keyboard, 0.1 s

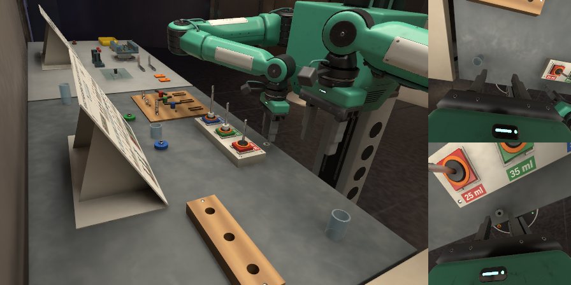R 200 414 840, 0 100 0, -23 0 97, 40. L 229 269 531, 0 100 0, -47 0 88, 57. Base. Camera 453, 3 48 88, 100 -7 0

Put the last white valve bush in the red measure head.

R> f9
